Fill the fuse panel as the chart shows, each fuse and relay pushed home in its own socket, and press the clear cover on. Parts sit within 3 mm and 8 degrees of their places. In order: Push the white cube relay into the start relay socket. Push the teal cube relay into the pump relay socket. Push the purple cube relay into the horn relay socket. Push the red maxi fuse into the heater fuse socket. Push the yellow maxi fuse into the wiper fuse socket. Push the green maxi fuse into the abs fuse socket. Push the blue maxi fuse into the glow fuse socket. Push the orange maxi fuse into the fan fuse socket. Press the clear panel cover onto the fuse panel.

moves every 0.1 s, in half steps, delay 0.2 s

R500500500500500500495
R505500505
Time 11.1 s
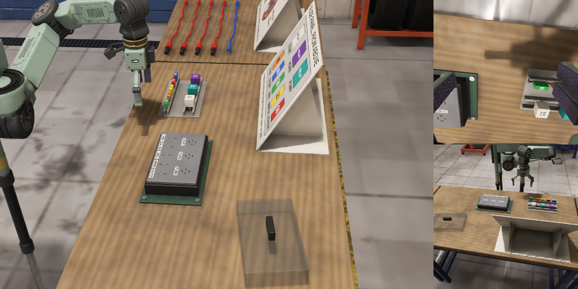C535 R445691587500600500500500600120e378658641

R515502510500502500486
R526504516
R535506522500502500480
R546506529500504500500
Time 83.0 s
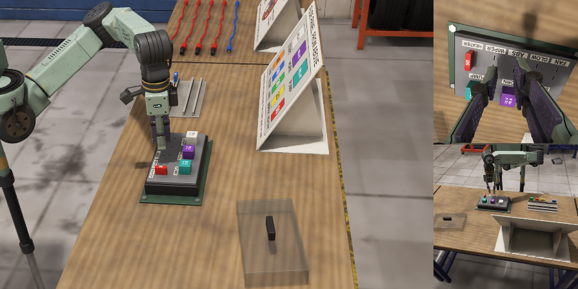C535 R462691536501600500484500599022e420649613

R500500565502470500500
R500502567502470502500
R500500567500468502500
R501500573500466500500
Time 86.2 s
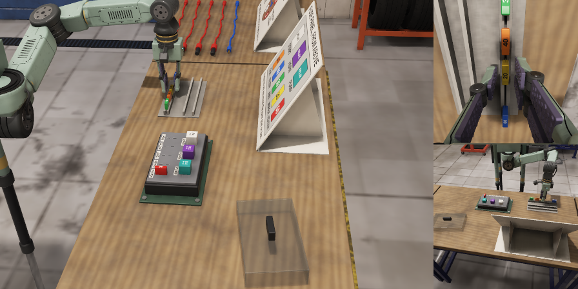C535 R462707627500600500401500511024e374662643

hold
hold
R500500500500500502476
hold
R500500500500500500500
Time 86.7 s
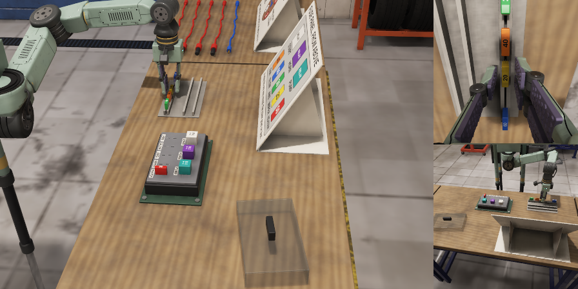C535 R462707627500600500401500511024e375662643

hold
hold
hold
hold
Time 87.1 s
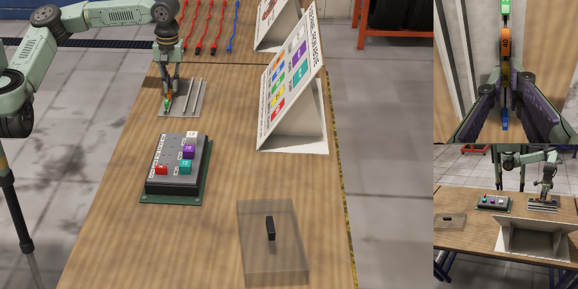C535 R462707627500600500401500511009e375662643

hold
hold
hold
R500492500
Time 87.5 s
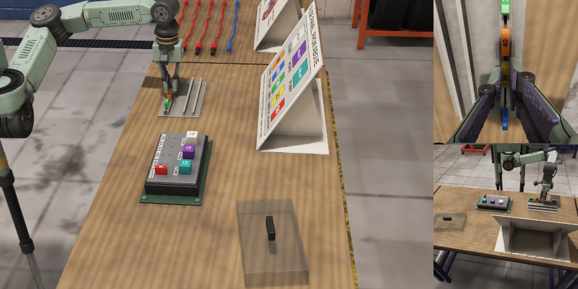C535 R462707627500600500401500511008e375662643

R500484500
R500478500
R502474500
R502470500
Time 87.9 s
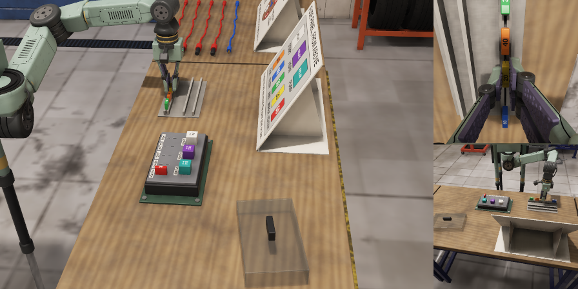C535 R462705627500600500401500511008e375661642

R500466500
R499464496
R500462490500502500500
R499464478500510500500
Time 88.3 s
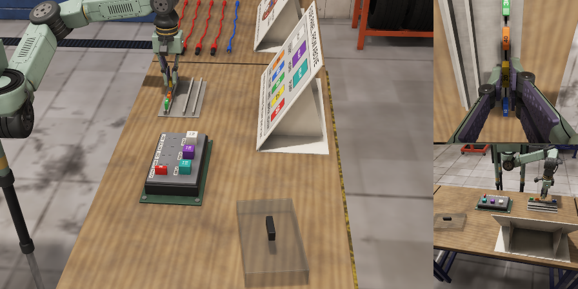C535 R462698627500600500401500511008e375658641

R499470465500518500500
R501482454500524500500
R502492446500528500500
R500498443500530502500
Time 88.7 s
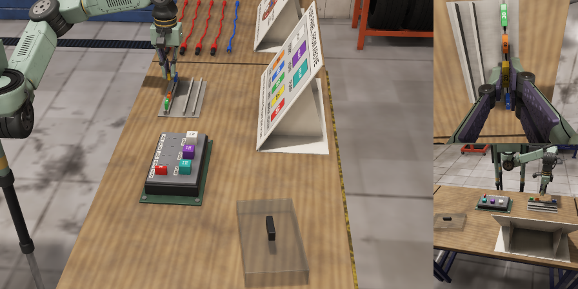C535 R462691621500600500402500520008e377655640

R499500439500532502500
R500500435500532500500
R502500434500534500500
R502500432498536500500e526498492
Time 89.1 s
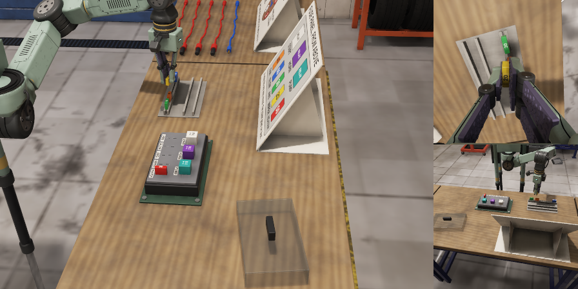C535 R462691608500600501409500542008e382655639

R500500431498536500500
R501500429500536500500
R501500429500536500500
R501502429498536500500
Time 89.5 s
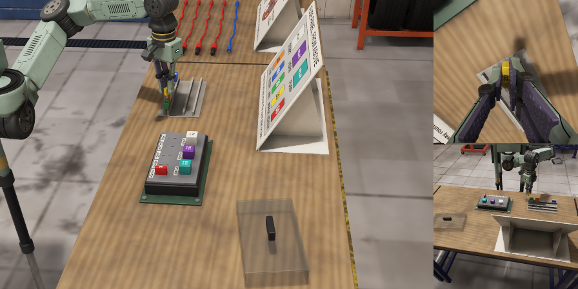C535 R462691592500600501426500567008e388655636

R499502427498538500500
R501500427500536502500
R501500425500538502500
R501500427500538500500
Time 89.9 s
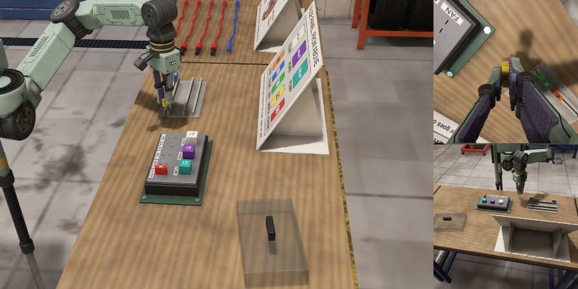C535 R462691578500600500444500583008e397655633

R501500429498536500500
R500500431498534500500
R500500433500534500500e539494469
R500500433500534500500
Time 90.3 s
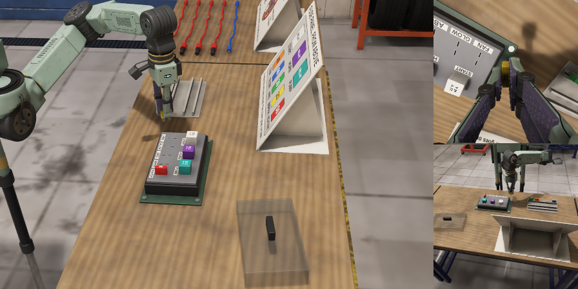C535 R463691563500600500468500595008e408655627

R499498437498532500500
R501500441498530500500
R500500443500530500500
R500500445500526500500
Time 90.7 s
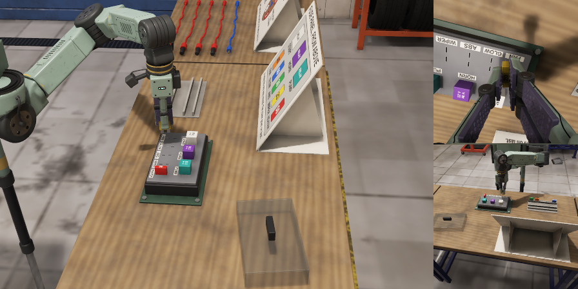C535 R463691549500600500493500600008e416655620

R500500449500520500500
R501500454498512500500
R501500456
R500502462
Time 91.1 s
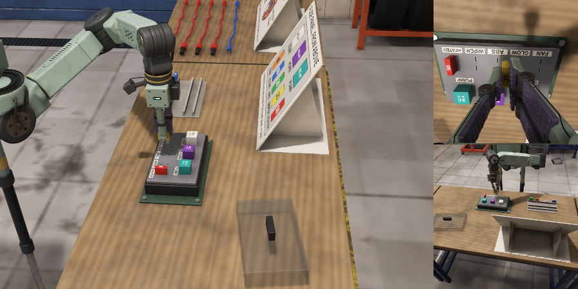C535 R463691537500600500510500599008e423654613

R499504465
R500508472
R501514478
R500516486
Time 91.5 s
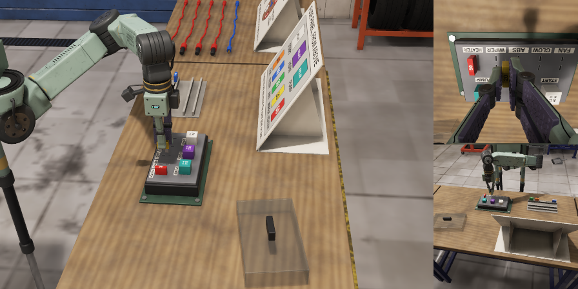C535 R463692529500600500511500599008e427654608

R499516494
hold
R500504500
hold
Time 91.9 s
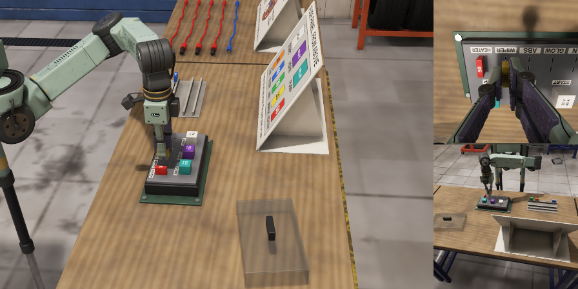C535 R463695527500600500511500599008e428655607

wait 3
R500502500
R500506500
R500506500
R500506500
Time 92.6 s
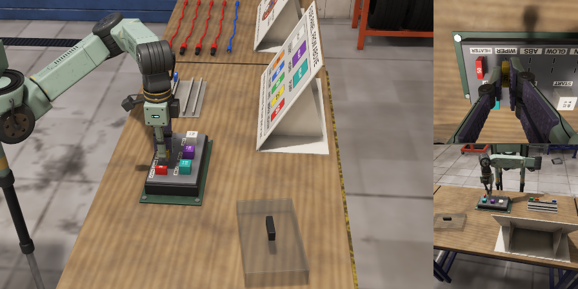C535 R463695527500600500511500599008e428655607

R500506500
R500506500
R500506502
R500506502
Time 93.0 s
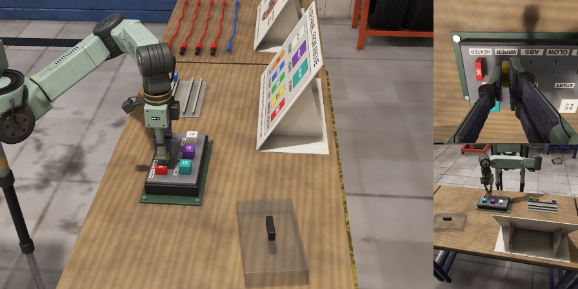C535 R463697527500600500511500599008e428656608

R500504500
R502504500
R502504500
R500504500
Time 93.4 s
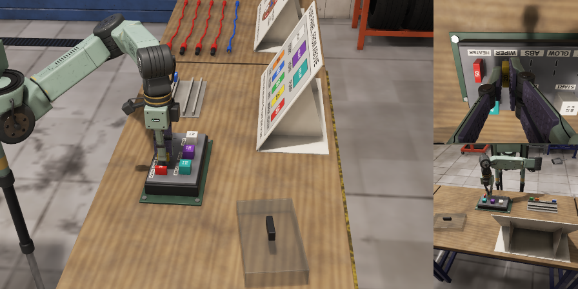C535 R463698527500600500511500599008e428656608

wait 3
R500502500
R500504500
R500508500
R500510500
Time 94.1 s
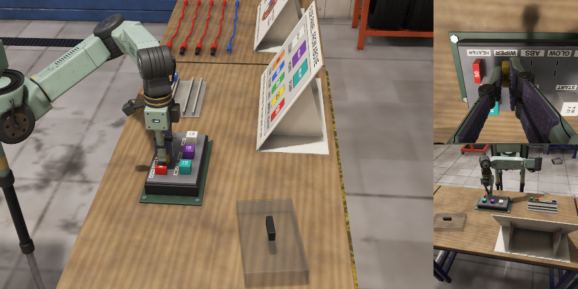C535 R463698527500600500511500599008e428656608

R500510500e498496502
R500508500
R500510500
R500512500
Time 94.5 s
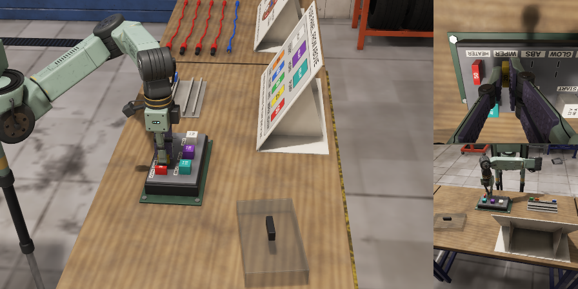C535 R463699527500600500511500599008e428656608

R500514500
R500516500
R500518500
R500518500
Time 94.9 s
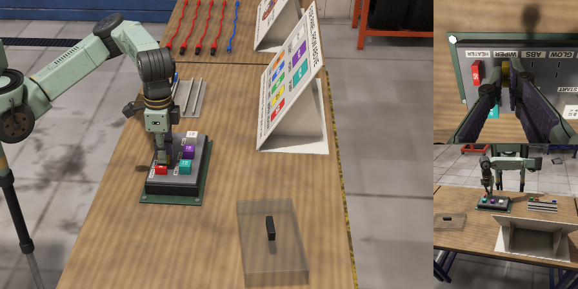C535 R463700527500600500511500599008e428656608

R500516500
R500518500
R500520500
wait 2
R500514500
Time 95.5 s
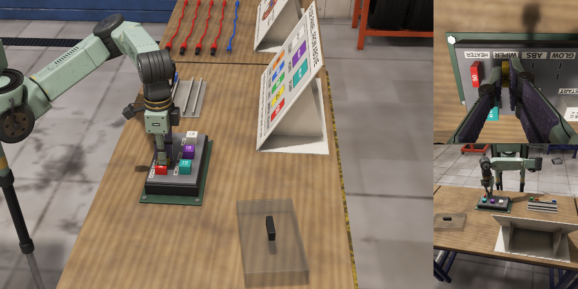C535 R463701527501600499511501599008e428657609

R500508500
R500504500
R500498500
R500496500
R500494500
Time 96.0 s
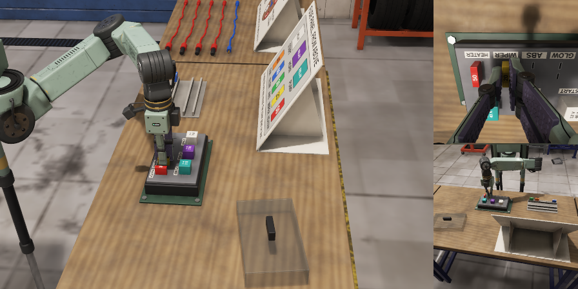C535 R463701527500600500511500599008e428657608

hold
hold
hold
hold
hold
R500500500
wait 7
R500500500500500500514
hold
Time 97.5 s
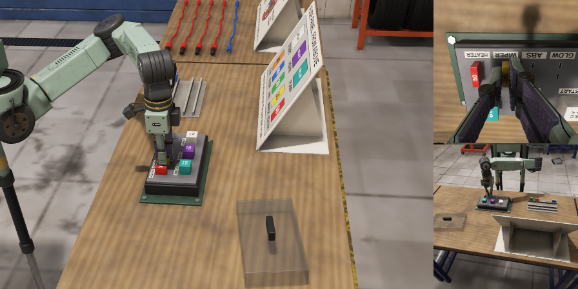C535 R463701527500600500511500599008e428657608

hold
hold
hold
hold
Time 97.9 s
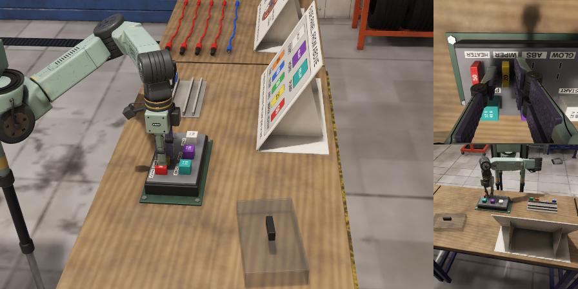C535 R463701527500600500511500599022e428657608

R500498500
R500490500
R500482500
R500478500
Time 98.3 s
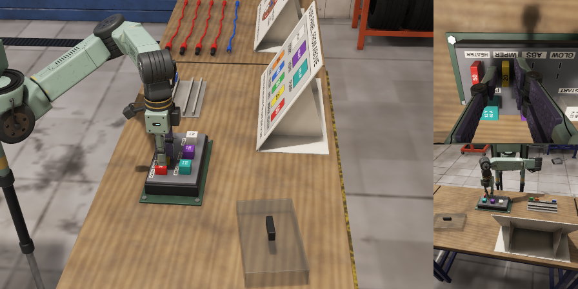C535 R463700527500600500511500599022e428656608

R500474500
R500476500
R500482500
R500492500
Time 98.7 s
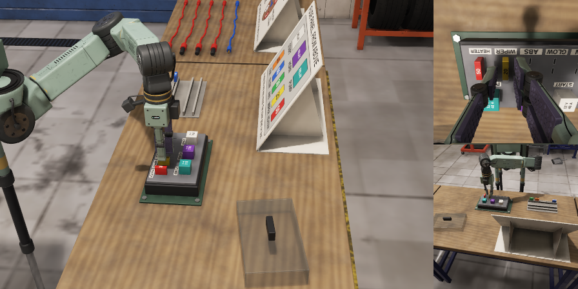C535 R463695527500600500511500599022e428654607

hold
hold
R500494502
R499490506
R500492512500498498500
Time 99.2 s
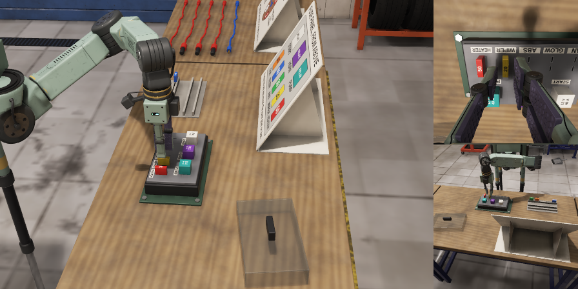C535 R463693527500600500511500599022e427654607

R501494518500494498500
R498496524500490500500
R498498528500486502500
R499500532500480500500
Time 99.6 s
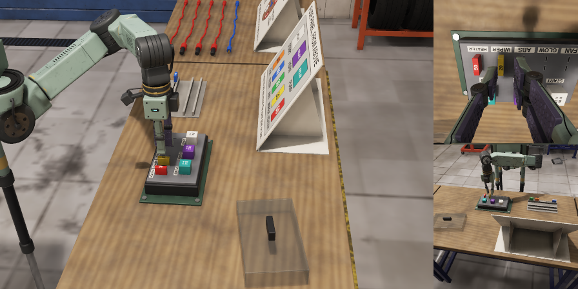C535 R463692530501600500508500600022e425653610

R499500534500478500500
R499498536502476500500
R498500538502476500500
R498500542500474500500
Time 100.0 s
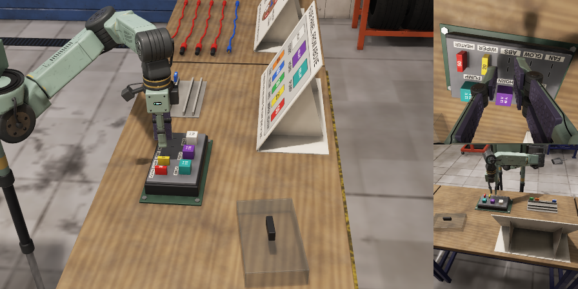C535 R462692537501600500493500600022e421653615

R499500546500472500500
R499498548500470500500
R499500548500468500500
R498500552500468502500e460492526
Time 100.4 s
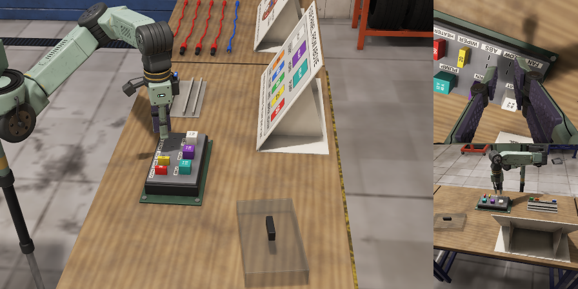C535 R462691546501600500474500596022e414652621

R498500554500466502500
R498500556500464500500
R496500556500464500500
R498500556502464500500
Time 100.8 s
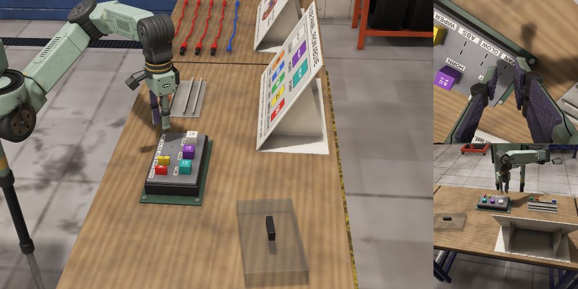C535 R462691557500600500451500587022e405651626

R498500556502464500500
R497500558500464500500
R497500560500464500504
R497500558500464500500
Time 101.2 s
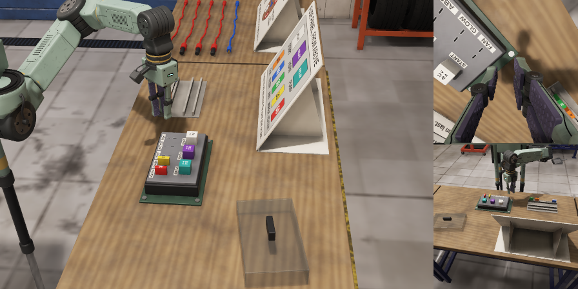C535 R461691569500600500429500571022e396651631

R497500558502464500500
R498500556502464500497
R500500557500464500500e464490509
R500500557500464500500
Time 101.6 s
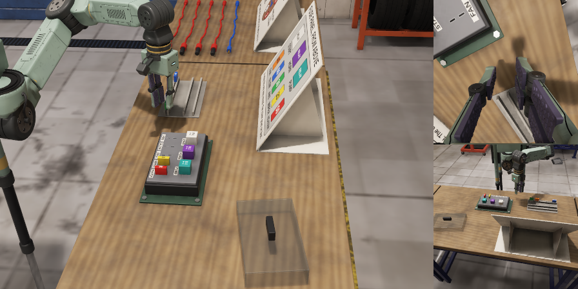C535 R460691582500600500413500549026e388650634

R498498554500466500500
R498498552500468500500e480512511
R499500548502470500500e490526515
R499508546502478500500
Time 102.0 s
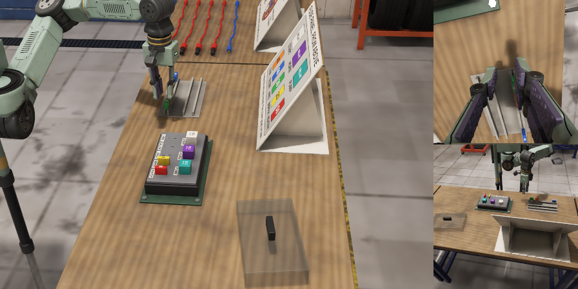C535 R460691595500600500402500522023e382650636

R498514540500490500500
R499524534500496500500
R500532524
R500534514
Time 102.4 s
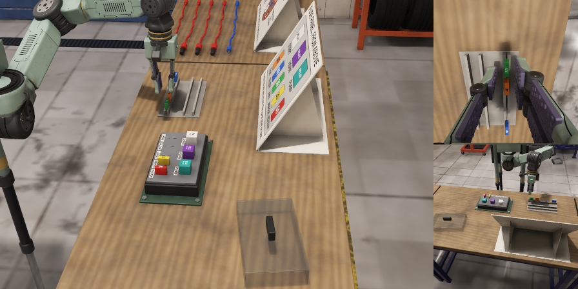C535 R460693603500600500401500512023e379655639

R499534506
R500532500
R500528500
R500524500
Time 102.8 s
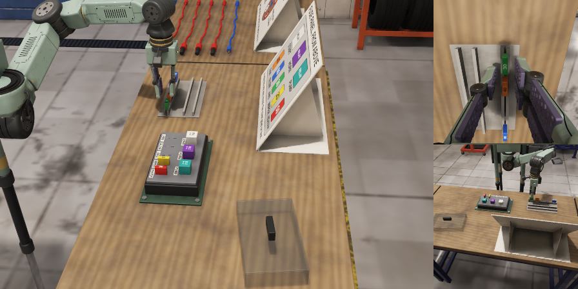C535 R460701606500600500401500511023e378658641

R500520500
R500518500
R500516500
hold
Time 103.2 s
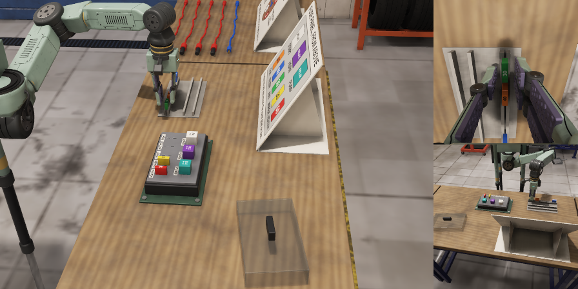C535 R460706606500600500401500511023e378661642

R500502500
hold
hold
R502500500500500500477
hold
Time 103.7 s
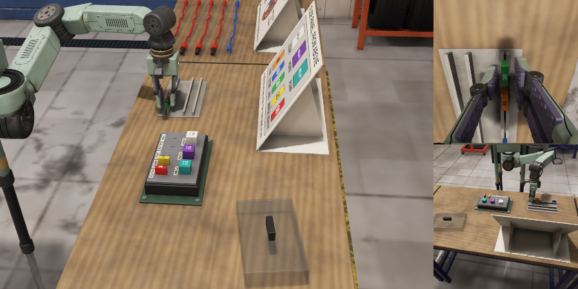C535 R460707606500600500401500511023e378661642

hold
hold
hold
hold
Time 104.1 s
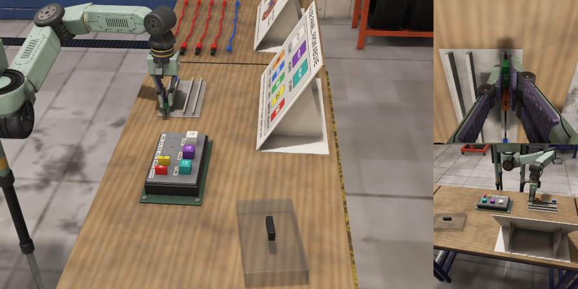C535 R460707606500600500401500511009e378661642

hold
hold
hold
R500494498
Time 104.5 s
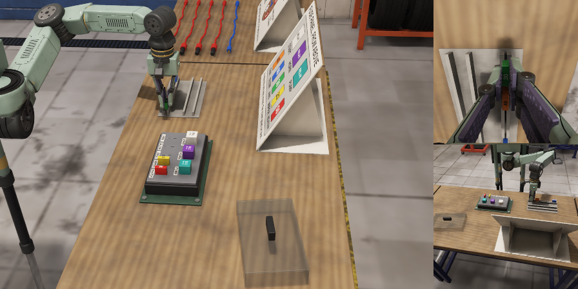C535 R460707606500600500401500511008e378661642

R500488498
R500484500
R500482500
R500478500
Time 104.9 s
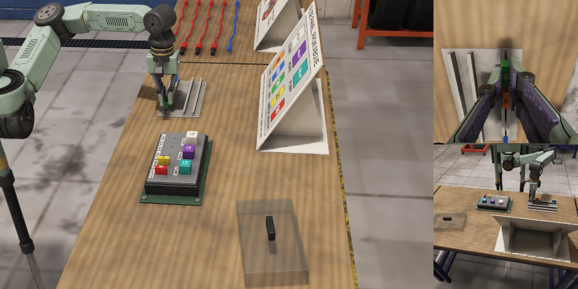C535 R460705606500600500401500511008e378660641

R500476500
R500472500
R500470498
R501468496500508500500
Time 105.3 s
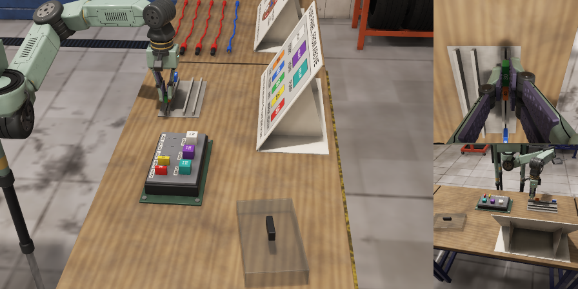C535 R460700606500600500401500511008e379658640

R501468490500518500500
R501470480500526500500
R501476470500528500500
R502486462500530500500
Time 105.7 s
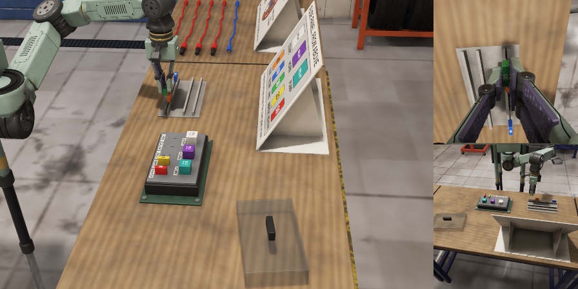C535 R460693604500600500403500523008e380656639

R503494456500532500500
R505498452500534500500
R505498450500532500500
R504500450500534502500
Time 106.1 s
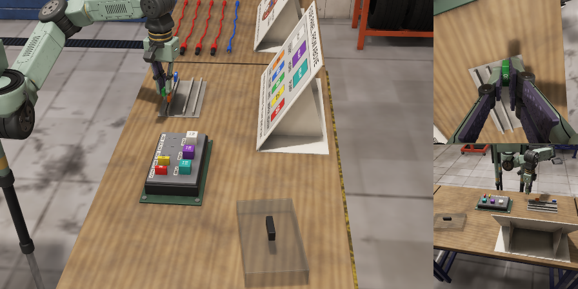C535 R461691593501600500412500548008e386656638

R502500450500536500500
R502500448498536500500
R502500446498536500500
R504500446500538500500
